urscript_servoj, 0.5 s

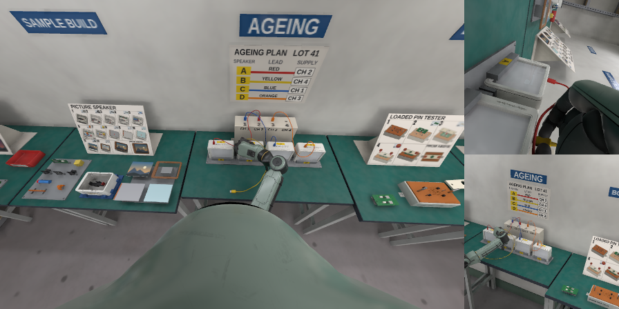R joints 30 8 101 71 -76 -137, 658 -77 909, 93 5 -37, 0 99 12, 0, tips 20 43 128, 24 68 131, 8 54 76, -14 51 67. Torso joints 605. Base. Camera 101 -1 1575, 58 -1 -81, -2 -100 0
servoj([0.5165, 0.1397, 1.7611, 1.2366, -1.3285, -2.3927])
rq_move(255)
set_thumb([0.020, 0.043, 0.128])
set_index([0.024, 0.068, 0.131])
set_middle([0.008, 0.054, 0.076])
set_ring([-0.014, 0.051, 0.067])
set_torso([0.605])
set_base([0.000, 0.000, 0.0000])

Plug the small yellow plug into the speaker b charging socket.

servoj([0.5065, 0.1247, 1.7660, 1.2182, -1.2792, -2.3836])
rq_move(254)
set_thumb([0.024, 0.054, 0.123])
set_index([0.027, 0.055, 0.124])
set_ring([-0.014, 0.050, 0.068])
